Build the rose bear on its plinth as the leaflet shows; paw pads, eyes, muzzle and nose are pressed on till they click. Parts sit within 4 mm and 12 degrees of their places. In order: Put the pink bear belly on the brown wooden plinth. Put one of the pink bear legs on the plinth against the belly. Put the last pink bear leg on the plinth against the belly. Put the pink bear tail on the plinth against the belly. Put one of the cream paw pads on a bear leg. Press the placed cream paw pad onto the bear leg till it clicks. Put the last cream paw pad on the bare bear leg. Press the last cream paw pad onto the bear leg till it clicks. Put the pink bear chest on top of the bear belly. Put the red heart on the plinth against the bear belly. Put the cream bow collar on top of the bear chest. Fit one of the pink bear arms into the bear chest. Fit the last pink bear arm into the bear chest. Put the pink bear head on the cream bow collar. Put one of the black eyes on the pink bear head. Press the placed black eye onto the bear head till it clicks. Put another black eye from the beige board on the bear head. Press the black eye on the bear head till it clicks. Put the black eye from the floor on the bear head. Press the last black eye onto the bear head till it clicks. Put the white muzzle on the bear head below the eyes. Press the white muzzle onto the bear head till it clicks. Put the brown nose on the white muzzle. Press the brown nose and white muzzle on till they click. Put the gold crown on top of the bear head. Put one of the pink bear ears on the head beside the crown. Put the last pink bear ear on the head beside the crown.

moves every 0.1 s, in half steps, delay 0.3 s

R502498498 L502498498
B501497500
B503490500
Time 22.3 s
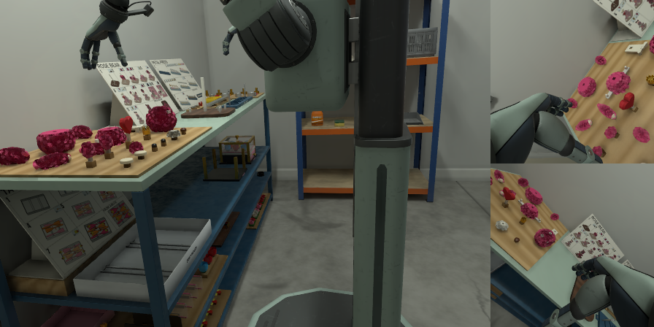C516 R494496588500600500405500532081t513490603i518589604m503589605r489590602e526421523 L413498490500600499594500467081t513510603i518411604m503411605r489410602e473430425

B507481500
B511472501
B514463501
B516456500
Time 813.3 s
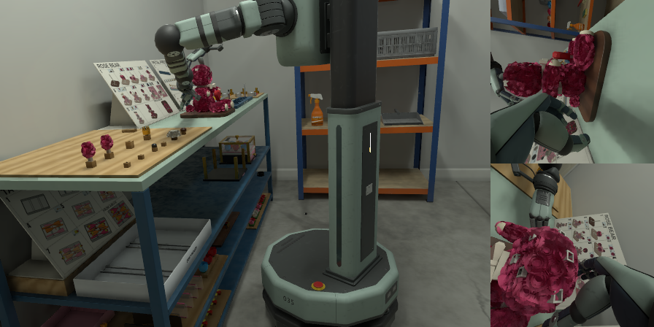C516 R440516686488598517417499444081t512490603i518589604m504589605r489590602e529466658 L431546642454581536464520409018t512482604i513439606m506464563r492466556e446484537

hold
hold
hold
hold
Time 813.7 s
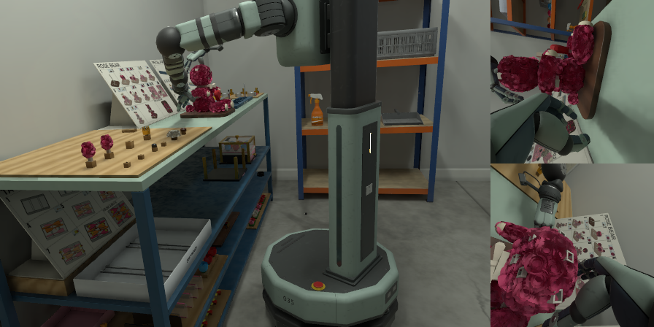C516 R440516686488598517417499444081t512490603i518589604m504589605r489590602e529466658 L428548644455582537462520410018t512482604i513439606m506464563r492466556e446486540

hold
L504500501
hold
hold
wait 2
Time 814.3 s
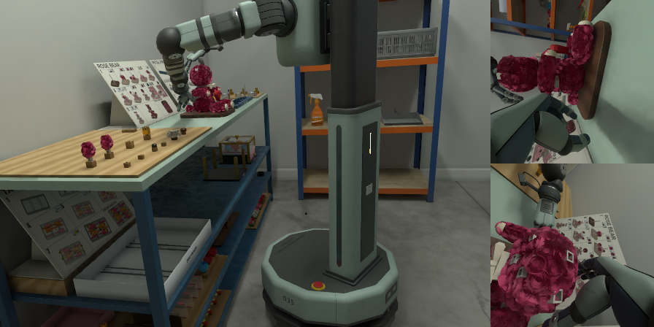C516 R440516686488598517417499444081t512490603i518589604m504589605r489590602e529466658 L428548645455582537462520410018t512482604i513439606m506464563r492466556e446486540

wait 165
L506490489498500498500
L507482478497498497500
L512472469497496495500
L514464462494494493500
L517456447494492489500
L518446435493492485500
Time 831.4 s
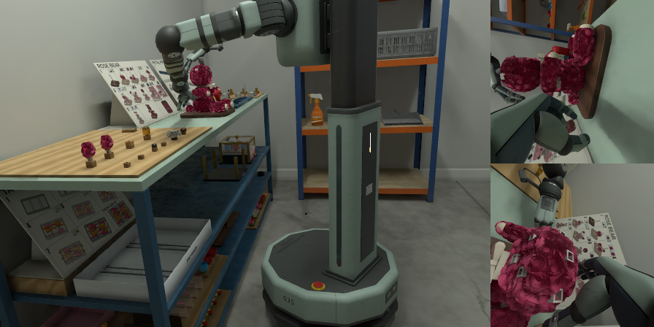C516 R440516686488598517417499444081t512490603i518589604m504589605r489590602e529466658 L429547642456583536463520409018t512482604i513439606m506464563r492466556e446485538

L517446427491492486500
L515452421491492486500
L510468414493492487500
L503482409493494487500
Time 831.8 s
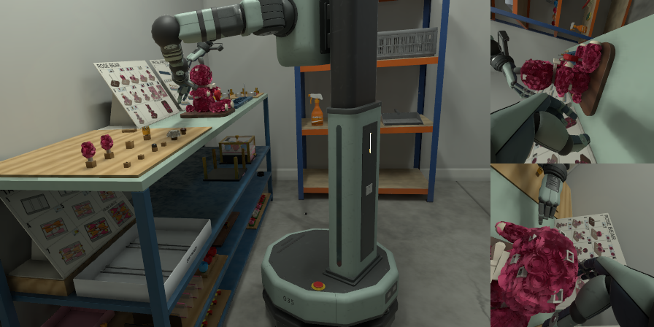C516 R440516686488598517417499444081t512490603i518589604m504589605r489590602e529466658 L432537631461587530470518406018t512482604i513439606m506464563r492466556e447478527

L502492405493494487500
L500496406494494489500
L499498404492494492500
L499498404494494489500
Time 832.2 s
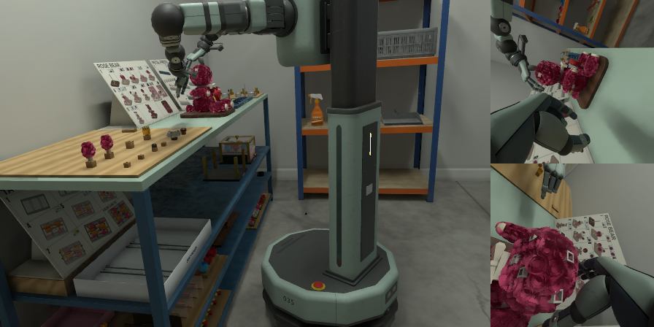C516 R440516686488598517417499444081t512490603i518589604m504589605r489590602e529466658 L434530611469592523477516404018t512482604i513439606m506464563r492466556e452473511

L499500404494494489500
L497500404494494489500
L498498406494494489500
L500498406494494489500e548494459
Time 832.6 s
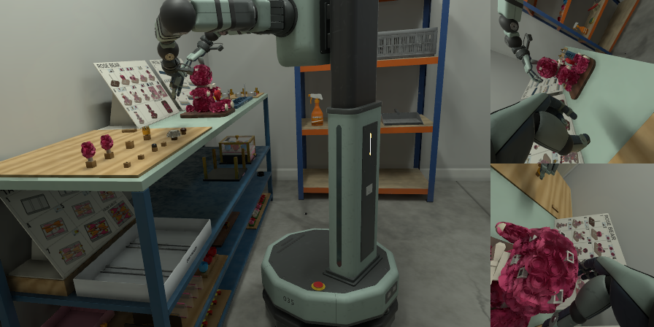C516 R441516685488598517417499444081t512490603i518589604m504589605r489590602e529466658 L434530590476596517483513402018t512482604i513439606m506464563r492466556e462473495

L500498406494492491500
L499498404492492492500
L498496406494494489500
L498496406494494489500
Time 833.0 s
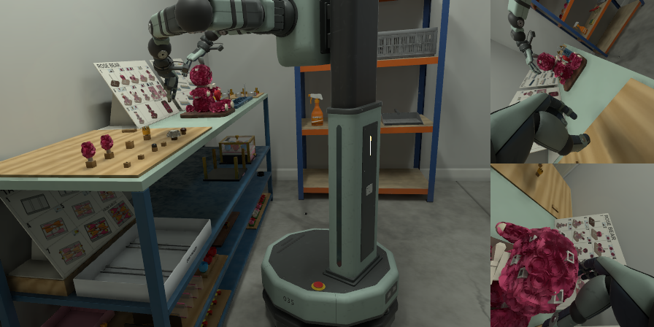C516 R441516685488598517417499444081t512490603i518589604m504589605r489590602e529467658 L434530568483598512489510401018t512482604i513439606m506464563r492466556e474473484

L500498408494494489500
L500500408494494489500
L500500406494494489500
L498504406494494491500
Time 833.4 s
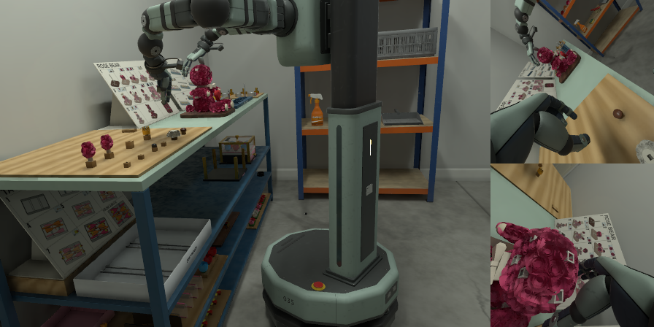C516 R441516685488598517417499444081t512490603i518589604m504589605r489590602e529467658 L434530547490599507495506400018t512482604i513439606m506464563r492466556e484472477

L498516408495496495500
L497526411495498497500
L497534413
L498538416
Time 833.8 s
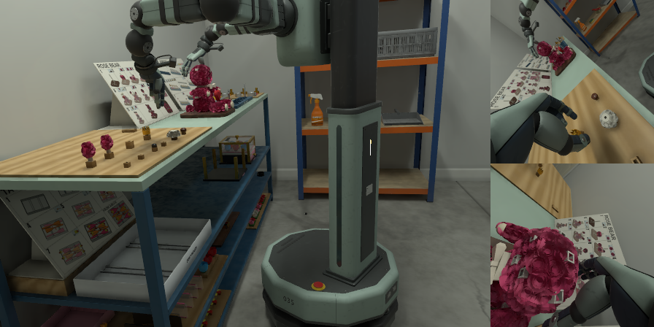C516 R441516685488598517417499444081t512490603i518589604m504589605r489590602e529467658 L433530526498600502500502400018t512482604i513439606m506464563r492466556e489469475

L498536433
L498534455
L500530480
L501526496
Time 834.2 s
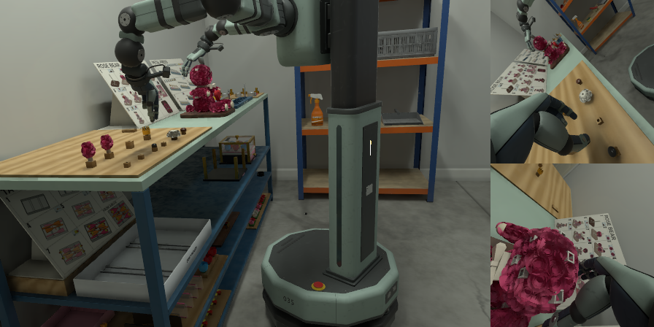C516 R441516685488598517417499444081t512490603i518589604m504589605r489590602e529467658 L433538506499600501501501400018t512482604i513439606m506464563r492466556e489467475

L502520500
L502514502
hold
hold
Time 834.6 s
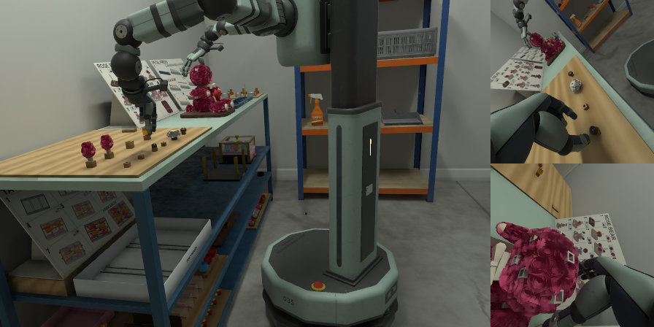C516 R441516685488598517417499444081t512490603i518589604m504589605r489590602e529467658 L432545500499600501501501400018t512482604i513439606m506464563r492466556e487468475

hold
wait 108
L502504502t500499500i499502500
L502512500t500495499i500506499m500500499r500500499
L502518500t500498500i500502500r500500499
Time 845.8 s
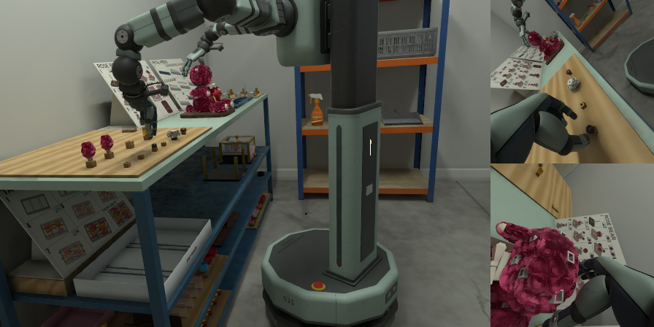C516 R441516685488598517417499444081t512490603i518589604m504589605r489590602e529467658 L432547500499600500501500400018t512482604i513439606m506464563r492466556e487468476

L502518500r500501500
L503516497r500500501
L503516497
L502510500
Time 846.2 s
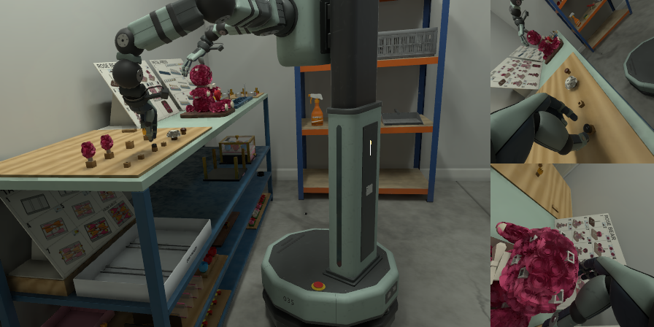C516 R441516685488598517417499444081t512490603i518589604m504589605r489590602e529467658 L432550500499600500501500400013t513479604i513443605m506464562r492466555e486469476

L504504499
hold
hold
hold
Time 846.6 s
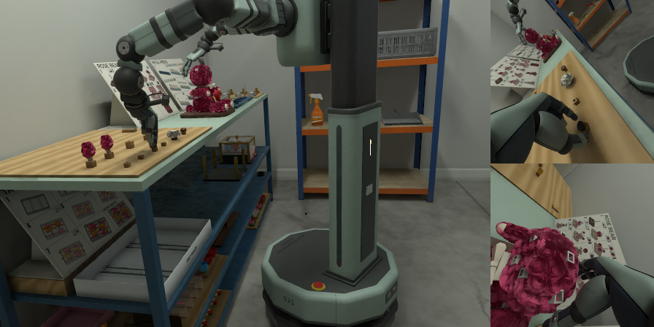C516 R441516685488598517417499444081t512490603i518589604m504589605r489590602e529467658 L432553500499600500501500400015t512480604i513441606m506464562r492466556e485470476

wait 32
L502500500
L500502500
hold
hold
hold
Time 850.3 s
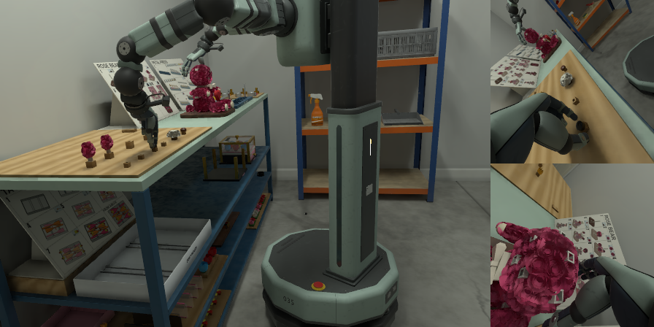C516 R441516685488598517417499444081t512490603i518589604m504589605r489590602e529467658 L432554499499600500501500400015t512480604i513441606m506464562r492466556e485470476

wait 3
Lt500497500i500504500
Lt500495500i500506500
Lt500495500i500506500
Lt500496500i500507500
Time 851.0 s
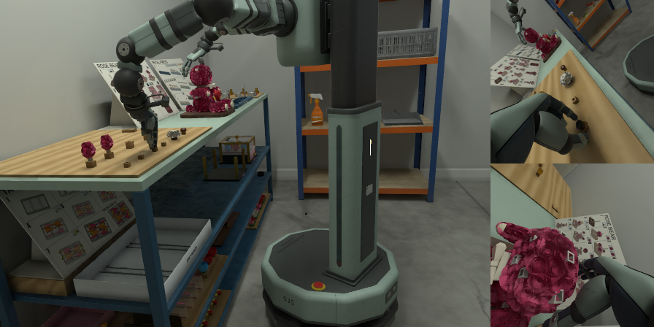C516 R441516685488598517417499444081t512490603i518589604m504589605r489590602e529467658 L432554499499600500501500400015t512480604i513441606m506464562r492466556e485471476

Lt500496500i500507500
Lt500496500i500504500
Lt500496500i500501499
Lt500498499i501507498r500500499
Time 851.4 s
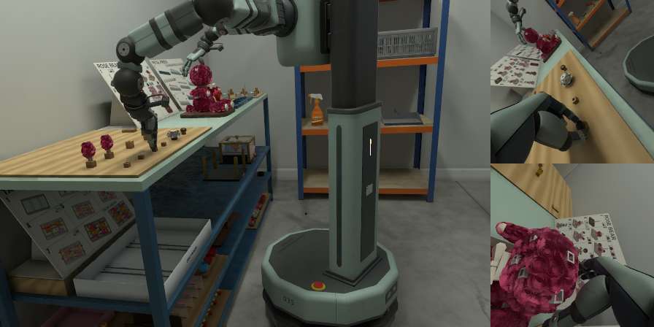C516 R441516685488598517417499444081t512490603i518589604m504589605r489590602e529467658 L432554499499600500501500400006t513475604i513448606m506464562r492466556e485471476

L504500499t501493498i502512496m500500499r500500498
Lt501489496i503517494m500500497r500500497
Lt501488496i503517494
Lm500500497r500500498
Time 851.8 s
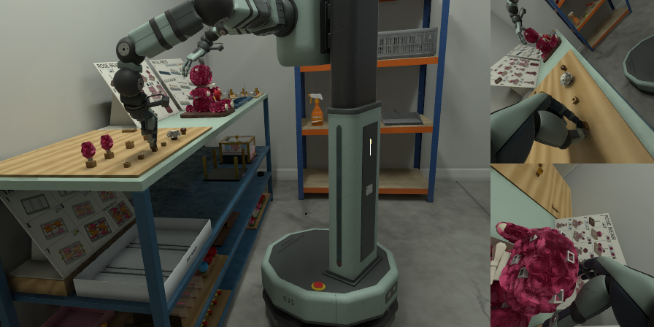C516 R441516685488598517417499444081t512490603i518589604m504589605r489590602e529467658 L432554500499600500501500400004t513473605i513449606m506464562r492466556e485471476

Lm500500497r500500498
Lr500500498
Lm500500497r500500498
hold
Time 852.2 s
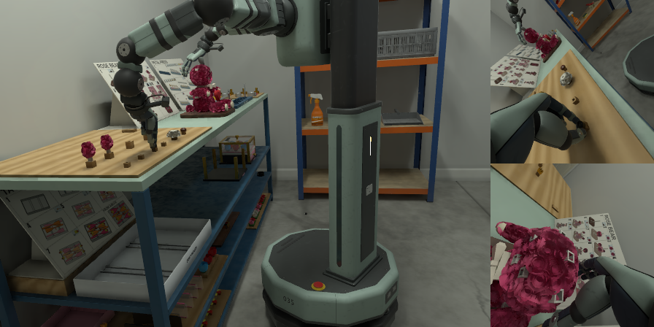C516 R441516686488598517417499444081t512490603i518589604m504589605r489590602e529467658 L432554500499600500501500400003t512472604i513451606m506463559r492466553e485471476

Lt502488496m500500497r500500498
hold
hold
Lm500499498r500499498
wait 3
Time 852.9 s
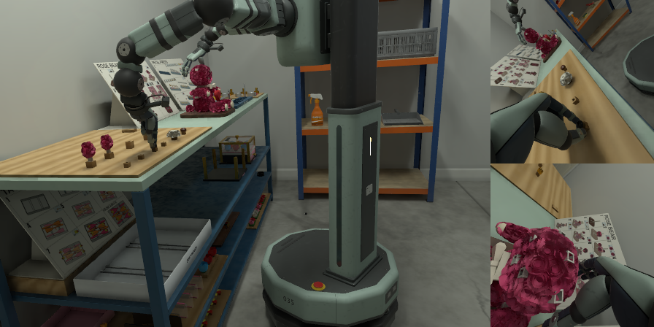C516 R441516685488598517417499444081t512490603i518589604m504589605r489590602e529467658 L432554500499600500501500400003t512472604i513450606m506463554r492466549e485471476

Lr500499499
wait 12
L504494499
L503490497
L503486497
L502484500
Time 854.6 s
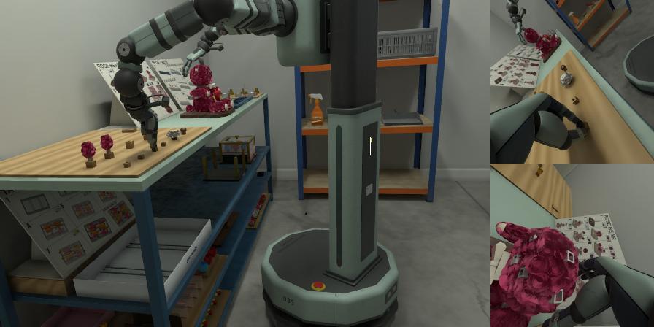C516 R441516685488598517417499444081t512490603i518589604m504589605r489590602e529467658 L432554500499600500501500400003t513472604i513450606m506462552r492464547e485471476

L502482500
L502480502
L502478502t502488496i502514495
L502480502
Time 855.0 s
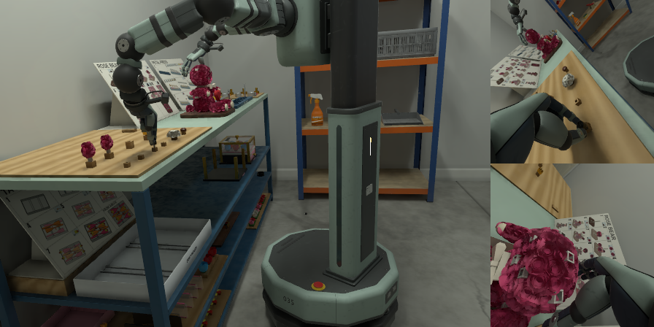C516 R441516685488598517417499444081t512490603i518589604m504589605r489590602e529467658 L432551499499600500501500400004t513473604i513451606m506462552r492464547e486470476

L502486502
hold
L504498499
hold
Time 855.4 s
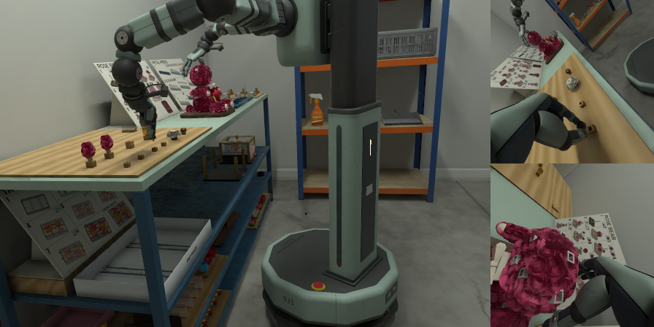C516 R441516685488598517417499444081t512490603i518589604m504589605r489590602e529467658 L432547500499600500501500400004t513473604i513452606m506462552r492464547e486468476

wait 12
Lt502486496
hold
hold
hold
hold
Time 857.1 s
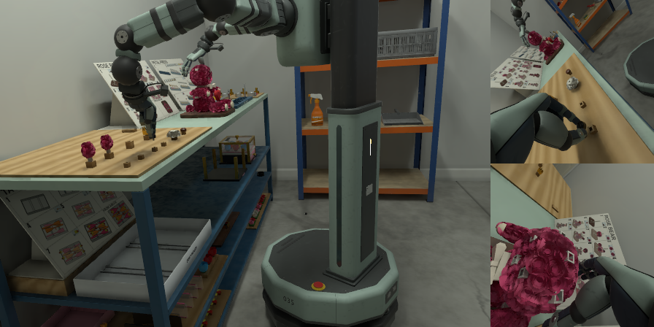C516 R441516685488598517417499444081t512490603i518589604m504589605r489590602e529467658 L432547499499600500501500400004t513473604i513452606m506462552r492464547e487468476

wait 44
Lt501487496
hold
hold
hold
hold
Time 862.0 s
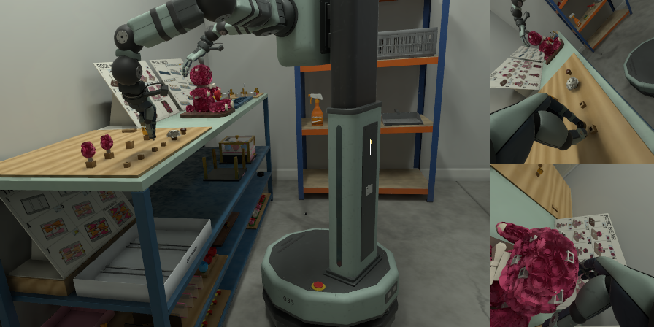C516 R441516685488598517417499444081t512490603i518589604m504589605r489590602e529467658 L432547499499600500501500400004t513473604i513451606m506462552r492464547e487468476

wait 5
L502484502
L501472504
L501468512500500502500
L500468527501500504500
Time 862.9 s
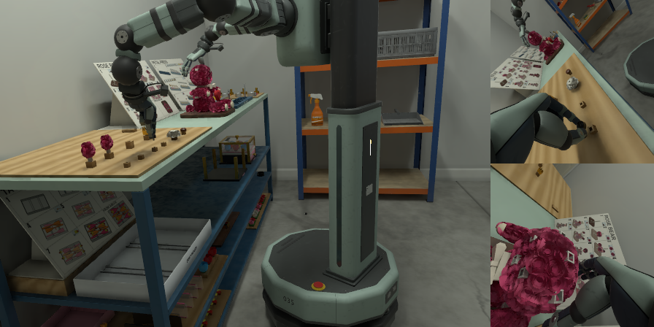C516 R441516685488598517417499444081t512490603i518589604m504589605r489590602e529467658 L432547499499600500501500400004t513473604i513451606m506462552r492464547e487468476

L497472552502500510500
L496478575505502513500
L495478587505502515500
L491476590503500516500
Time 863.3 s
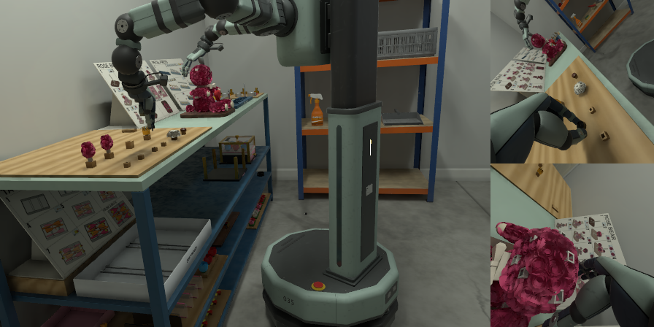C516 R441516685488598517417499444081t512490603i518589604m504589605r489590602e529467658 L431540504497600501501501400004t513473604i513451606m506462552r492464547e488467475

L492476592503500516500
L492478594505502515500
L494480593505502515500
L494482593503502516500
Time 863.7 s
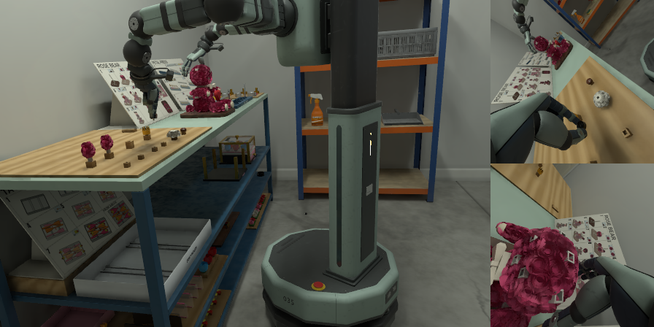C516 R441516685488598517417499444081t512490603i518589604m504589605r489590602e529467658 L428535523485599503500503400004t513473604i513451606m506462552r492464547e491470474

L494482593503502516500
L493482592505500515500
L492482592505500515500
L492482592503502516500
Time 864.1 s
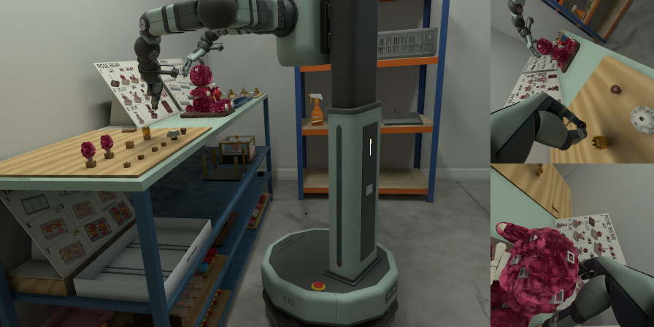C516 R441516685488598517417499444081t512490603i518589604m504589605r489590602e529467658 L426532544474596506498506400004t513473604i513451606m506462552r492464547e487473476

L493484590504502518500
L495482589506502517500
L505482587506502517500
L513482585505500521500
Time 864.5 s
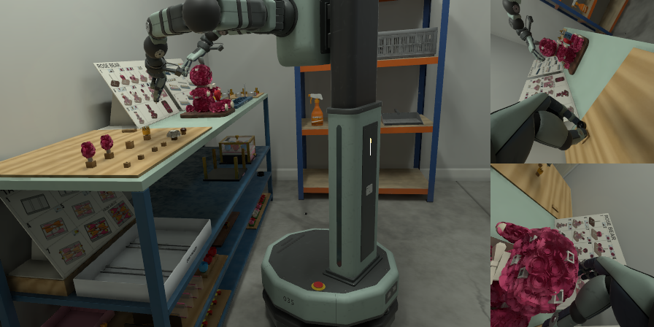C516 R441516685488598517417499444081t512490603i518589604m504589605r489590602e529467658 L422528565463593509496508400004t513473604i513451606m506462552r492464547e477474481

L529484584506500525500
L543486583506502527500
L552488579506502529500
L555488574506500529500
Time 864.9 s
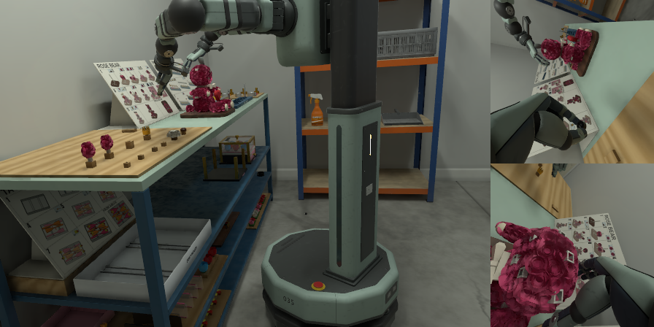C516 R440516685488598517417499444081t512490603i518589604m504589605r489590602e529466658 L423524585450586512494511401004t513473604i513451606m506462552r492464547e467473489

L556486576507500531500t500486495i502513495
L556486576507502531500
L553486574506502529500e461524582
Re500504498 L550488571506502529500e467542585
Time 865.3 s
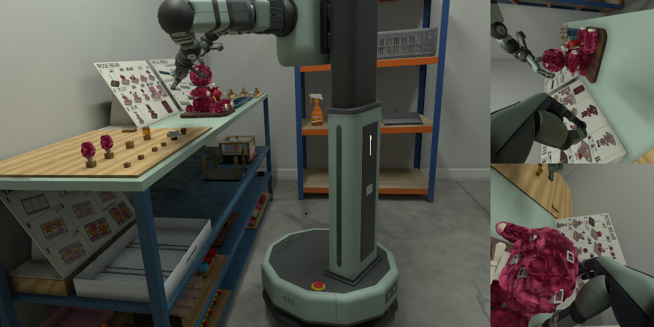C516 R441516685488598517417499444081t512490603i518589604m504589605r489590602e529466658 L433522603433572516491514401004t513473604i513451606m506462552r492464547e458473499

L540492551507500521500e480542566
L522494526503500512500e490530539
L514494517501500506500t502487496e494516530
L514494517503500505500t502491497i502510497e491496541
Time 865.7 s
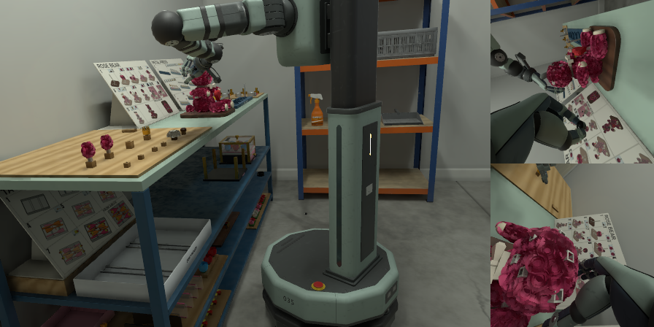C516 R440516686488598517417499444081t512490603i518589604m504589605r489590602e529466658 L443519619419555520486515402003t512472604i513451606m506462552r492464547e449478517

L514498517504500507500t502495499i501507498m500500501e487478552
Re500506500 L522500524503502503500m500500502r500500501e485456573
L528502525502502502500r500500502e489426601
L511496512502500508500e501398616
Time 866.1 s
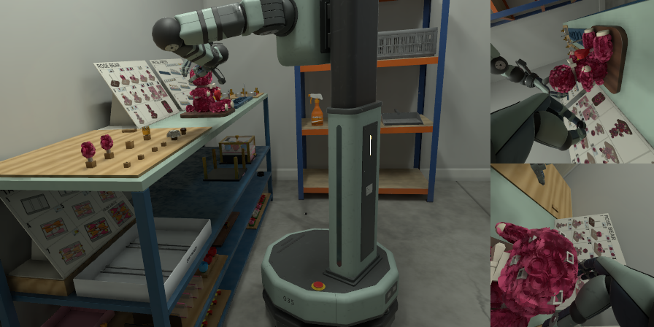C516 R441516685488598517417499444081t512490603i518589604m504589605r489590602e529466657 L446518623417551521485516402003t512472604i513451606m506462552r492464547e447481526

L506498507500498508500e519404623
L510498508499498506500t500492498i501508498e534420628
L514500509499498506500e557430637
L517500513500498508500t501490497i502510497r500500499e587428647
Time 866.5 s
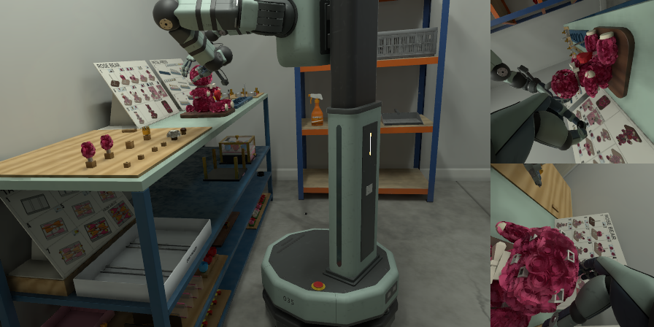C516 R441516686488598517417499444081t512490603i518589604m504589605r489590602e529467658 L449518627415547523483517403004t513473604i513451606m506462554r492464549e445465546

L516494517502498510500t501489497i502511496m500500499e600440630
L516490519504498509500t501488496i502512495e576468586
L520496516502498508500t501489496i501511496r500500499e546490549
L519498514502500508500t501493498i501507498e527500529
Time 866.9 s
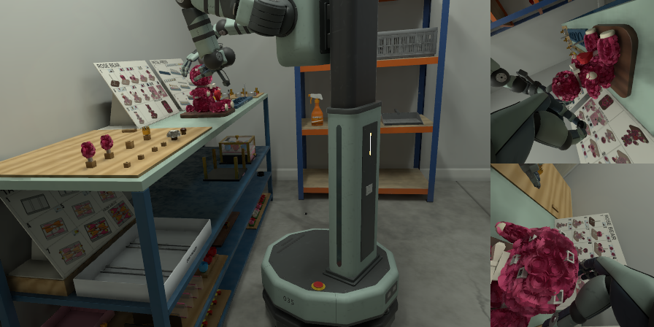C516 R440516686488598517417499444081t512490603i518589604m504589605r489590602e529466658 L450517631412542522483516403003t513473604i513451606m506462554r492464548e458447576

L518500515502500508500t501494498i501506498e516506517
L518500517502500508500m500500501r500500501e504510507
L530496534501500516500i501507498e500516510
L544494560503502524500e499530515
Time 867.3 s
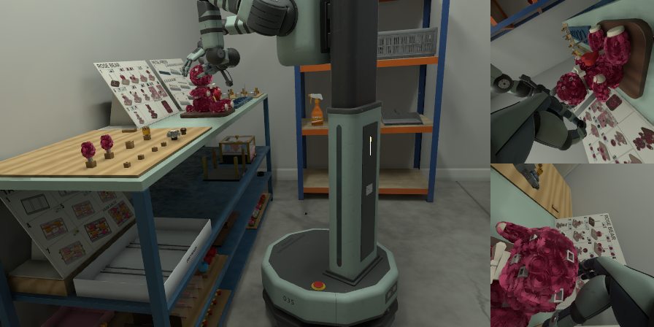C516 R441516686488598517417499444081t512490603i518589604m504589605r489590602e529466658 L453516636410536523482517403003t513472604i513451606m506462553r492464547e472441591

L547492576502502528500e494546518
L542492581499504531500e487554513
L538494582494504530500e476562503
L534498583490506531500i501508497m500501501r500501501e473568500
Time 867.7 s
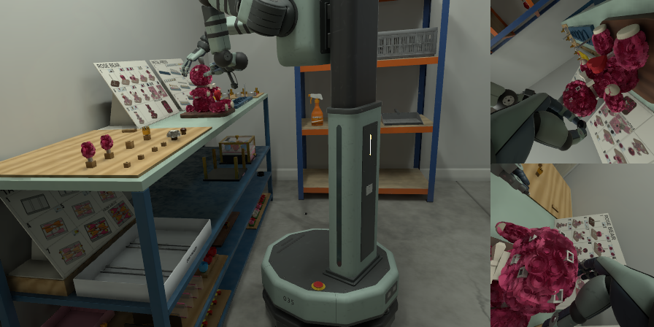C516 R441516686488598517417499444081t512490603i518589604m504589605r489590602e529466658 L460515646406523524479516403003t513473604i513451606m506462554r492464548e474444595

L526498574491506523500t500492498i501510497e479562498
L517498560494504511500t501491497i502511496m500500499r500500499e485550497
L505498542499502504500t501489497i502511496e489536496
L498500527500502502500e491526496
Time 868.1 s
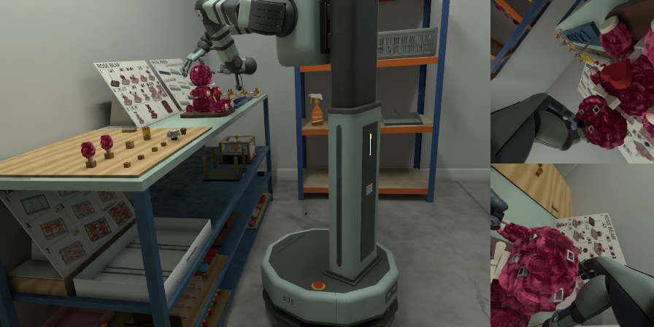C516 R441516686488598517417499444081t512490603i518589604m504589605r489590602e529466658 L467513665403502526474505404003t513473604i513451606m506463555r492465549e471457597

L495500515t500493498i501507498e490516494
L491498506t500494498i501506498e492508493
L494498501m499500501r500500501e493504495
hold
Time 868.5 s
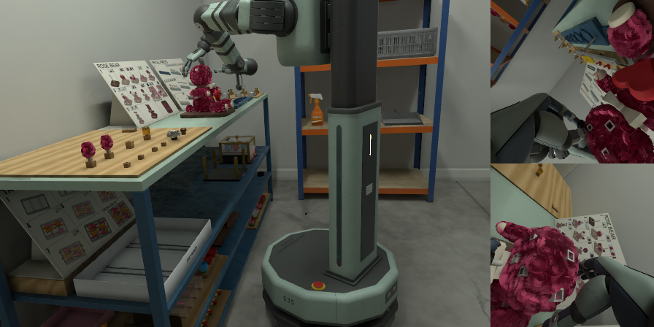C516 R441516686488598517417499444081t512490603i518589604m504589605r489590602e529466658 L468513674404499527473503404003t513472604i513452606m506462554r492464548e469465597

hold
L502498498
hold
hold
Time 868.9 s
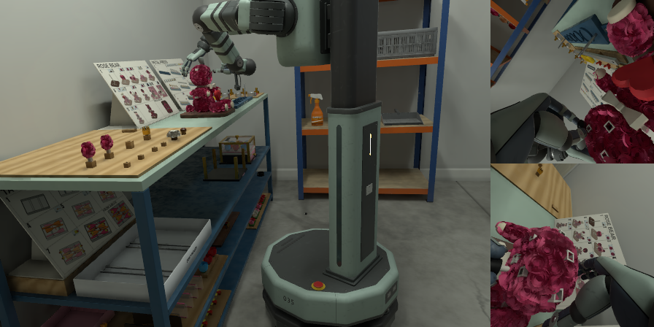C516 R441516686488598517417499444081t512490603i518589604m504589605r489590602e529466658 L467513675404499527473503404003t513473604i513451606m505462555r492464548e468465596

hold
L501500496
hold
hold
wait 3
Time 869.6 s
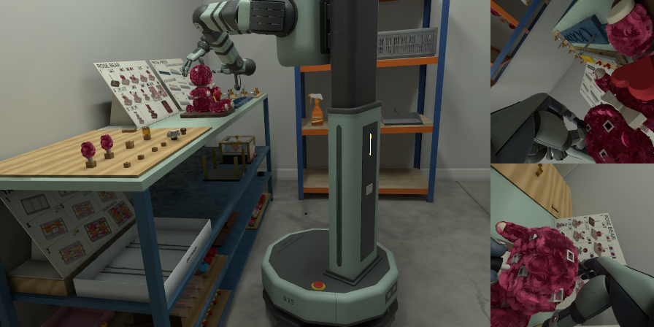C516 R441516686488598517417499444081t512490603i518589604m504589605r489590602e529466658 L467513675404499527473503404003t513473604i513451606m505462555r492464548e468465596

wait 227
Lt501494499m500500501r500500501
hold
hold
hold
hold
hold
hold
